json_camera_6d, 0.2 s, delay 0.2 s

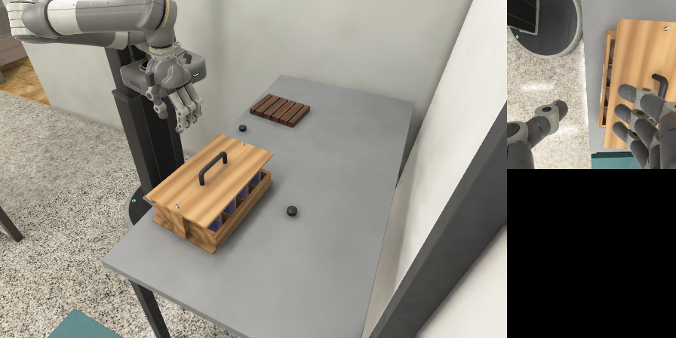R -226 -151 925, 0 76 65, 85 34 -39, 65, tips 0 -45 176, 30 44 178, 0 43 178, -30 43 178. Base. Camera 741, 0 -75 -66
{"arm": {"position": [-0.226, -0.151, 0.925], "rotation": [0.521, -0.558, 0.646, 0.854, 0.343, -0.392], "gripper": 0.065, "thumb": [0.000, -0.045, 0.176], "index": [0.030, 0.044, 0.178], "middle": [0.000, 0.043, 0.178], "ring": [-0.030, 0.043, 0.178]}, "base": [0.000, 0.000, 0.000]}

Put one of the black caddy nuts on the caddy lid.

{"arm": {"position": [-0.226, -0.150, 0.925], "rotation": [0.521, -0.558, 0.646, 0.854, 0.343, -0.391], "gripper": 0.114, "thumb": [0.000, -0.074, 0.180], "index": [0.030, 0.097, 0.174], "middle": [0.000, 0.072, 0.181], "ring": [-0.030, 0.095, 0.176]}, "base": [0.000, 0.000, 0.000]}
